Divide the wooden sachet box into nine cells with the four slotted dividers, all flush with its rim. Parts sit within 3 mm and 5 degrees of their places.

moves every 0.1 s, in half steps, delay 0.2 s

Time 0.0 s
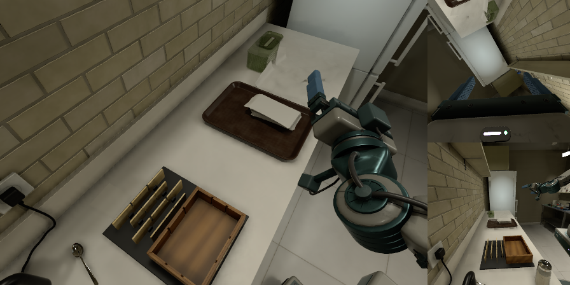C552 R558571333519508598412458521110e603523223

hold
R494504501497500500500
R486510499493500502500
R471524498485498503500
R454536497475496506500
R436550497464496510500
R421562496456496511500
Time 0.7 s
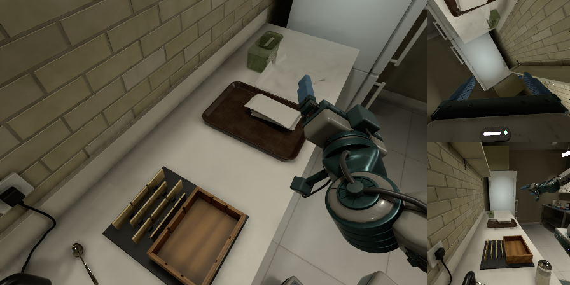C552 R552576332518519597412458524110e601522226

R411570493453494511500
R408570491452494513500
R409570489449494513500
R409568489449494513500
R409568489452494513500
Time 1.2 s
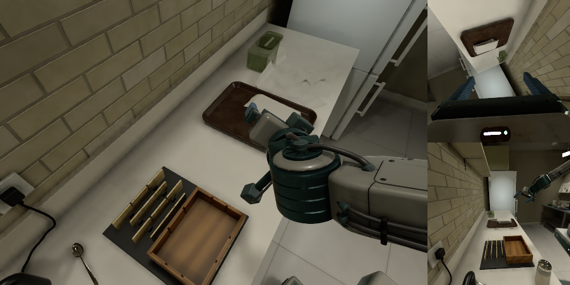C552 R526597330509564576416464540110e589522239

R410568487452494513500
R409566486449494513500
R409564486449496513500
R410564487452496513500
R412564486452494513500
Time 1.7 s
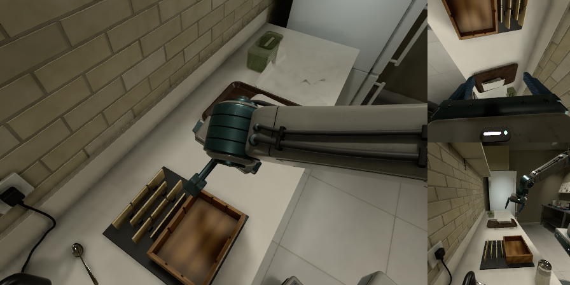C552 R500615326497592539418475551110e572526256

R411562483450494514500
R410560485450494514460
R412560486449496513460
R413560484450496511460
R422558486456496511460
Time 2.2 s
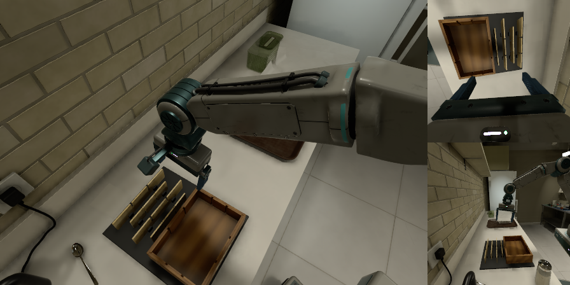C552 R475631322484598493417491556066e557540280

R433556488461496510460
R451556491471498508483
R470558496482498506500
R484558498492498504500
R496556499496500502500
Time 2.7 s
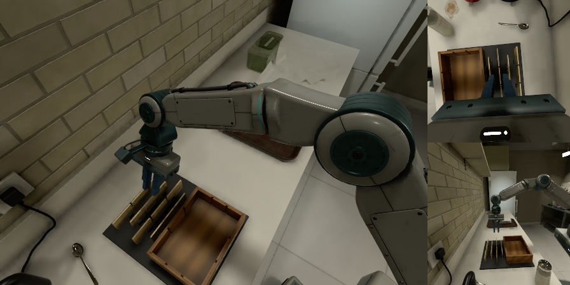C552 R461647319478592466416500554018e546561298

R500552500
R500546500
R500532500
R500520500
R502508501
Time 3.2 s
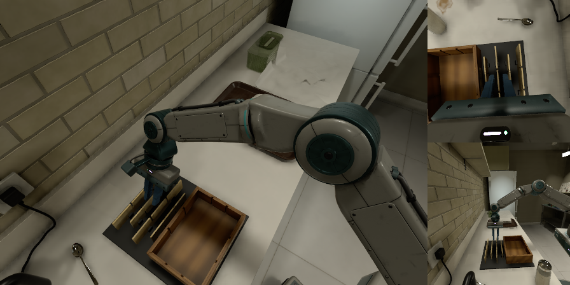C552 R460659319478591465416500554018e544568301

R502504501
hold
hold
hold
R503514500
R506530499
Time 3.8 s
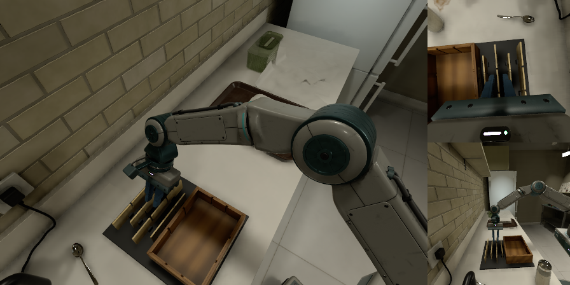C552 R460660319477591465416500554018e544568302

R506540499
R504542501
R503542502
R503540502
R502536501
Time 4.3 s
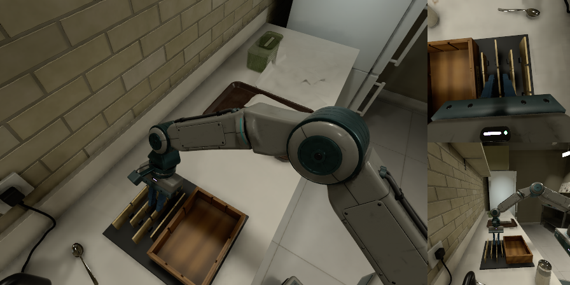C552 R462670319478591465416500554018e543573304

R500530500
R500520500
R500510500
hold
hold
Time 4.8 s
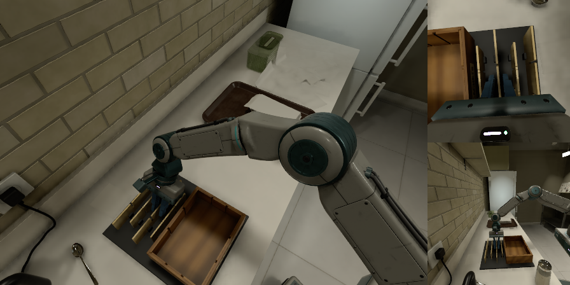C552 R462677320478591465416500554018e542577306

R500500500500500500482
hold
hold
hold
hold
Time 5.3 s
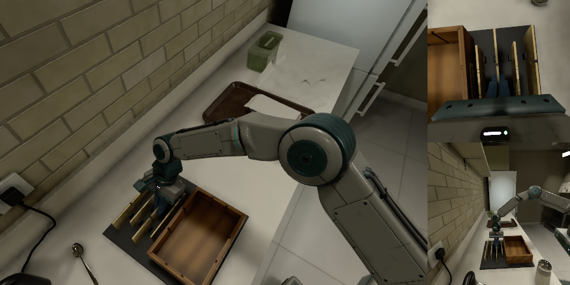C552 R462677319478591465416500554003e542577306

hold
R500478500
R501452498
R504424498
R511410493
R527420483
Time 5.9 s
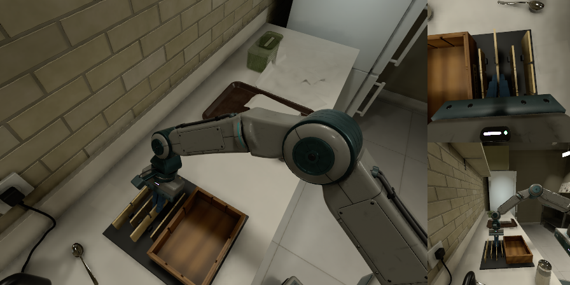C552 R462668319477591466416500555003e544571304

R544444471
R564472459
R580492451
R589500446
R589500446
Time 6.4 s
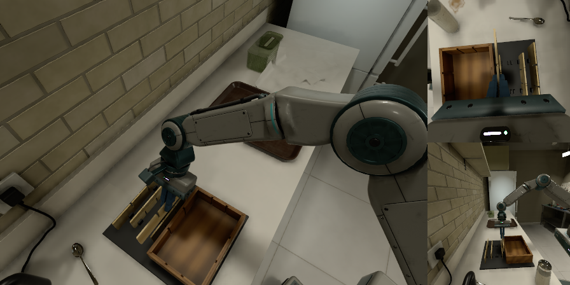C552 R478655309477591466416499555003e556554298

R581500449
R568502457
R548508469
R529512482
R513510493
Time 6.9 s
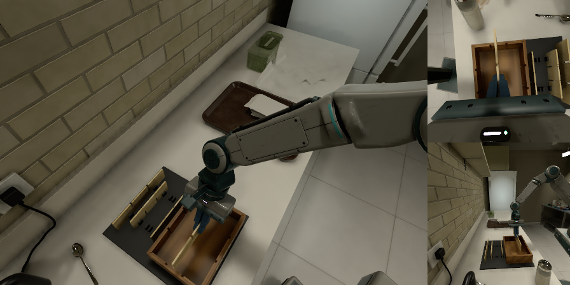C552 R496655298477591466416500555003e569543291

R504508498
hold
hold
hold
hold
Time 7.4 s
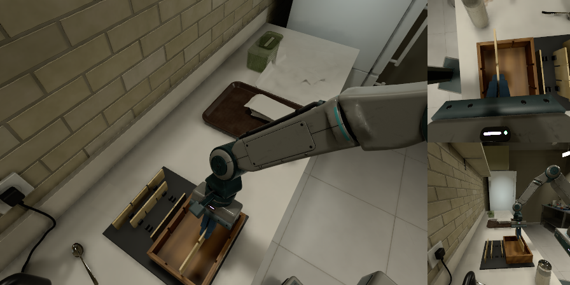C552 R497657297477591465416500555003e569543292

hold
R498508499
R498518499501498498500
R500520500
R499520502
R500520500
R500520500
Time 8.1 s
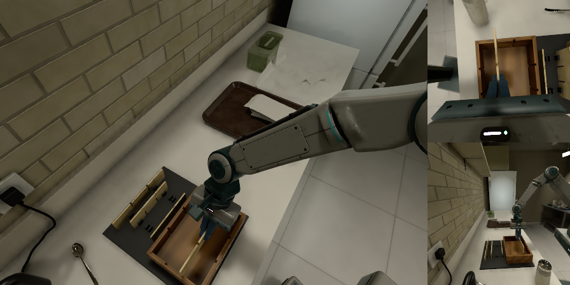C552 R497662297478591466416500554003e568545293

R500526500
R499534502
R500538500
R500536500
R500530500
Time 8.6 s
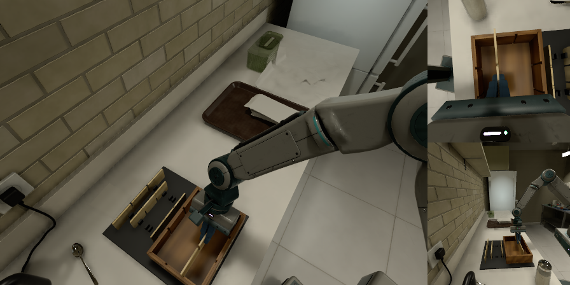C552 R497671297478591465416500554003e565550298

R500522500
R500516500
R500512500
hold
hold
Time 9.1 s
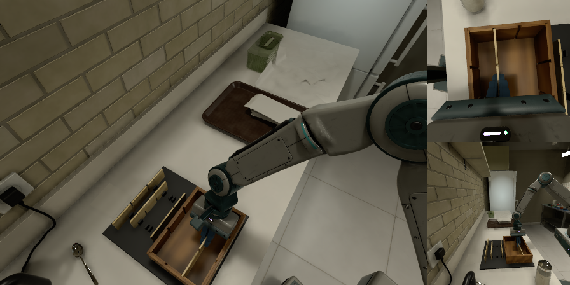C552 R497675297478591465416500554003e563553300

R500506500498500499515
hold
hold
hold
hold
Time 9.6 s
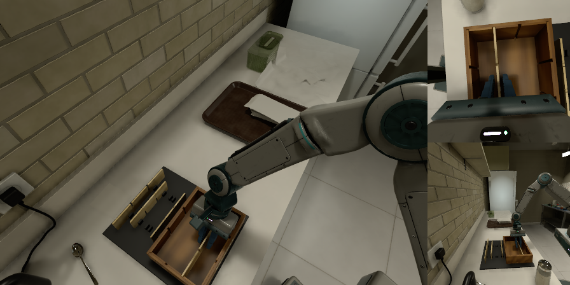C552 R497676297479591465416501554018e563554301

hold
R500480500
R499458502
R495440503
R485436509
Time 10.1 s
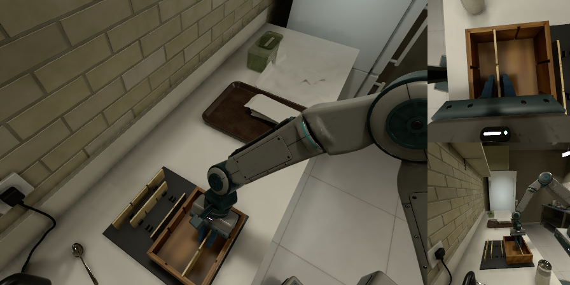C552 R497671297479591465416501554018e565551299

R465456521499500502500
R444482535
R426498548497500500500
R415500552498500503500e447550522
R412498556498500503500
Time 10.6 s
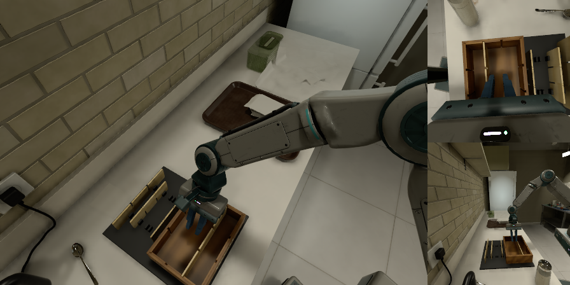C552 R483662306478590464416501554018e561552299

R410498556
R411500557499502502500
R412500556498502503500
R415500555
R418502552498500503500
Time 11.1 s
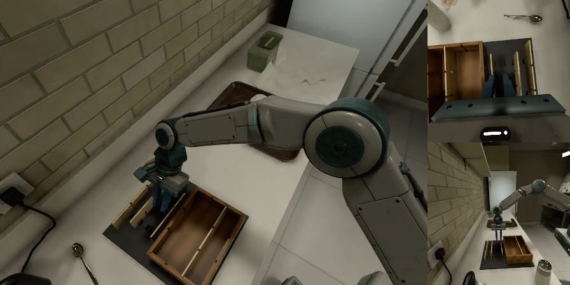C552 R459661321476589462416501554018e545571304

R434508542
R456516529
R478516515
R491514505
R499508502
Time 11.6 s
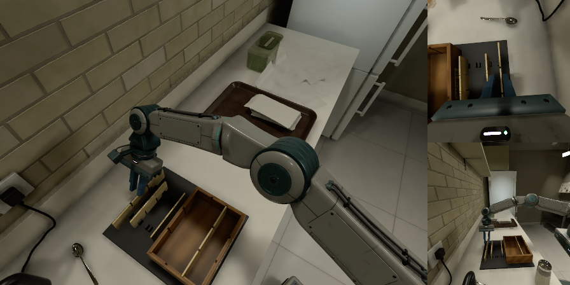C552 R446665330476589461416501554018e531592304

R500504500
hold
hold
hold
R500508500
R500520500
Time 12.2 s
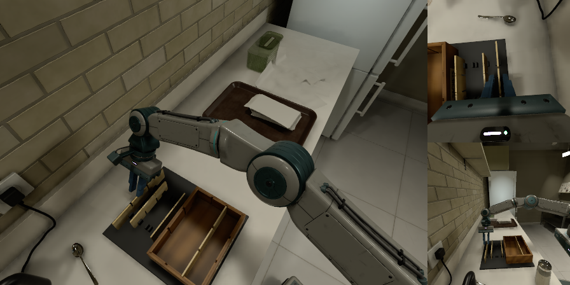C552 R446666330475589461416500554018e531593305

R500532500
R500540500
R500538500
R500530500
R502520501
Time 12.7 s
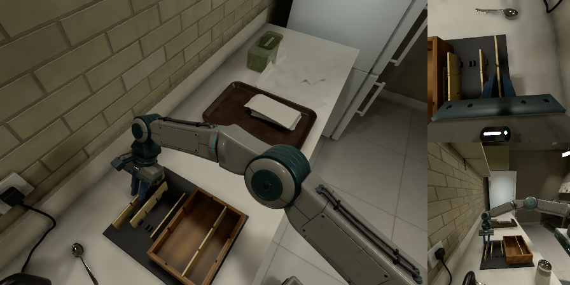C552 R446674330475589461416500554018e530598305

R502510501
hold
hold
R500500500500500500482
hold
hold
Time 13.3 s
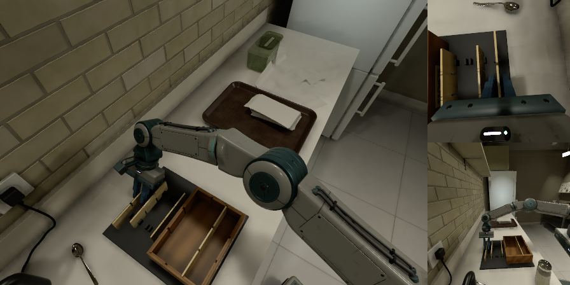C552 R446677330475589461416500554018e530599306

hold
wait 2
R501480498
R501456498
R504428498
R507414495
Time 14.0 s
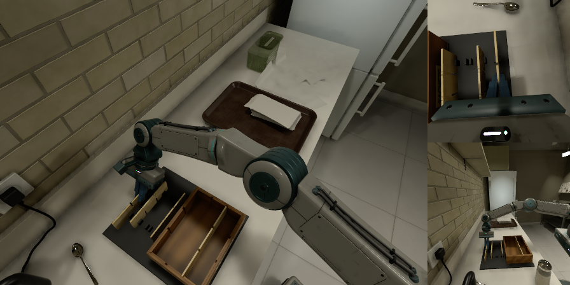C552 R446672330475589461416500554003e531596305

R520418488
R537436476
R557464464
R575488455
R584500449
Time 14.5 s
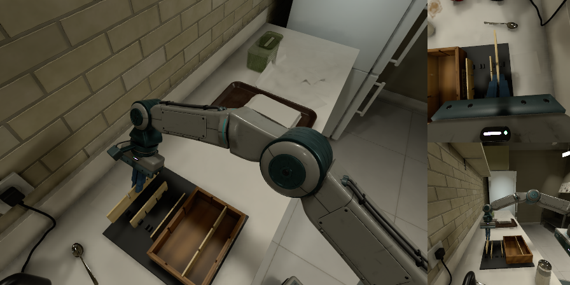C552 R452655326475589461416500554003e540576304

R585500448
R586500446
R584500446
R576500453
R561502462
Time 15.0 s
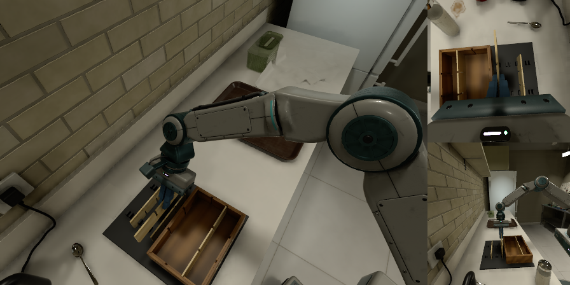C552 R477654310475589461416500554003e559555300

R541508474
R524512486
R511510493
R504508498
R500504500
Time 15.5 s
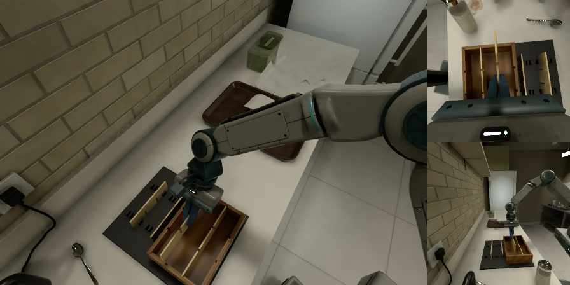C552 R487656304475588461416500554003e565550298

hold
hold
R500500500
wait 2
R499508502
R499518502
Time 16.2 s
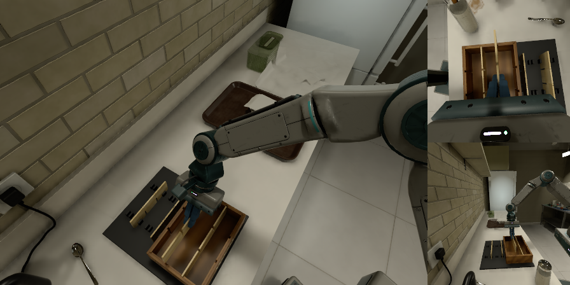C552 R487657303475588461416500554003e565550298

R499522502
R502520501501500498500
R502520501
R500522500
R500526500
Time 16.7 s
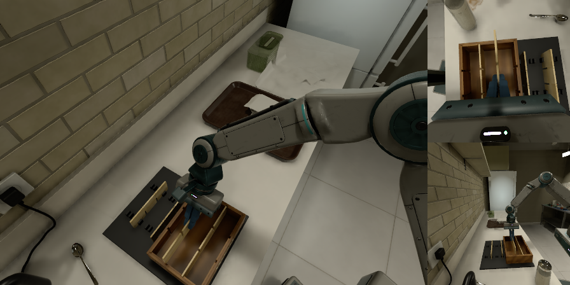C552 R487662304476589461416501554003e563553300

R500532500
R500536500
R500536500
R500530500
R500522500
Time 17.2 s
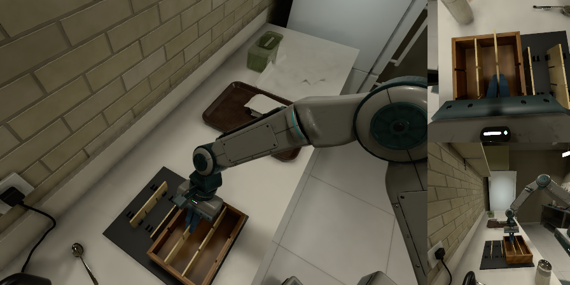C552 R487671304476589461416501554003e561558304

R500516500
R500512500
hold
hold
R500506500500500500515
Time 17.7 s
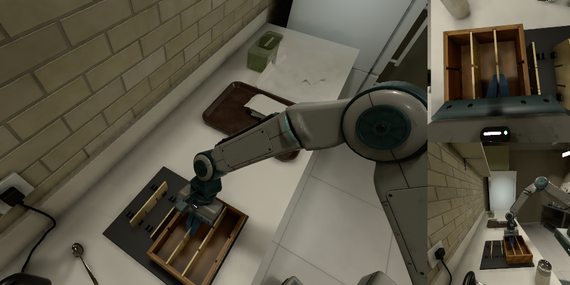C552 R487675304475589461416500554003e560560305

hold
hold
hold
hold
hold
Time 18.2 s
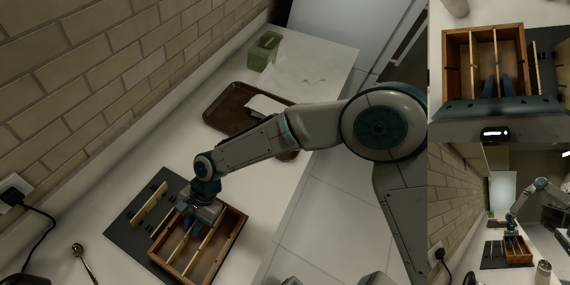C552 R487676304476589461416500554018e560561305

hold
R500476500e500482487
R499452502
R491438505501500498500
R480438512502500497500
R455460528505500497500
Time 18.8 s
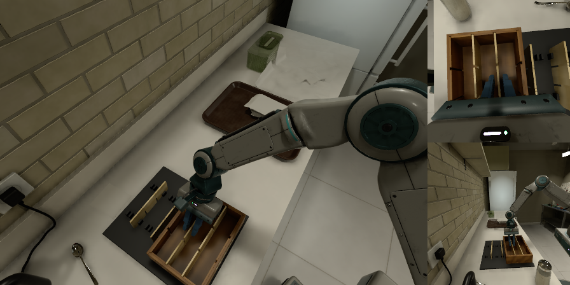C552 R486669304476589461416500554018e561555302

R434488542508500496494
R432506543508500496500
R445512533507500498500
R471512518504500498500
R489512507
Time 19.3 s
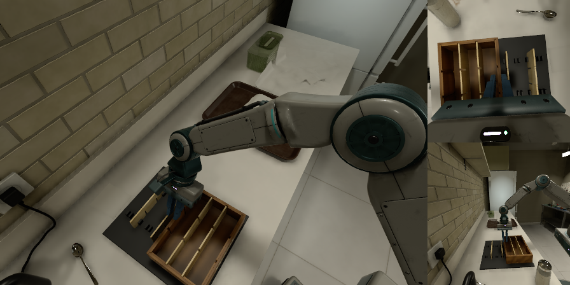C552 R472663313479592466416500554012e550561300

R499508502
hold
R500500500
hold
hold
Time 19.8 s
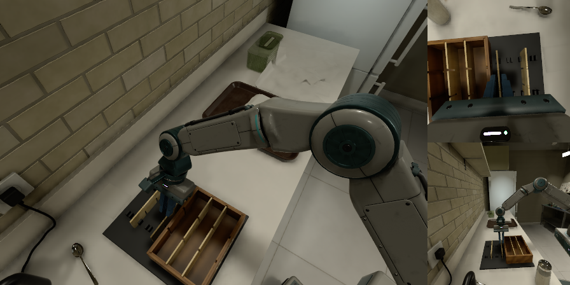C552 R470665314479592467416500554012e549563301

hold
R502510501
R503520502
R503526502
R502528501
R500530500
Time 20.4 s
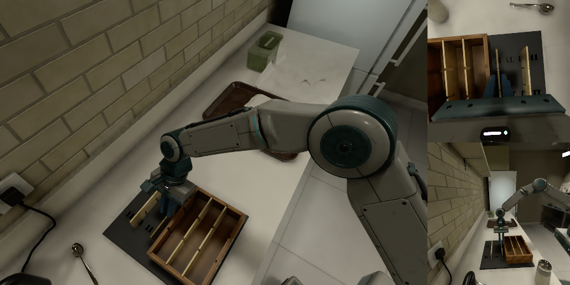C552 R470668315479592467416500554012e548564302

R500528500500502500496
R500522500
R500516500
R500510500
R502506501
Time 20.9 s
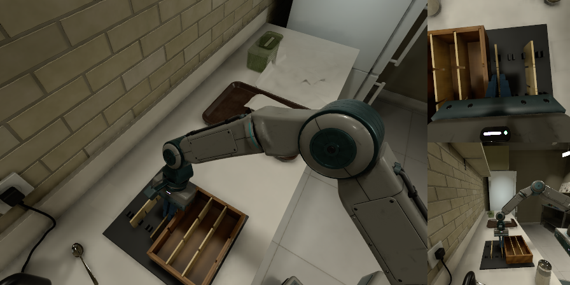C552 R470675315479592467416500554006e547568304

R502504501
hold
hold
R500498500500500500494
hold
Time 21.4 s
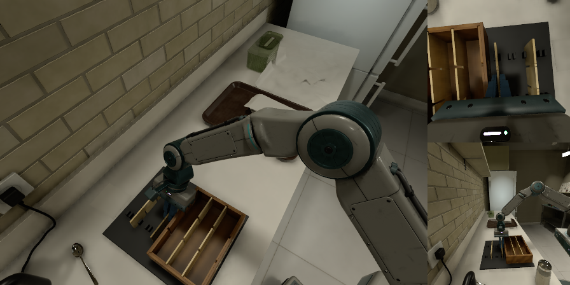C552 R470676315479592468416500554006e547569304

hold
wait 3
R500478500
R500452500
R501422498500502500500
R504406498500506500500
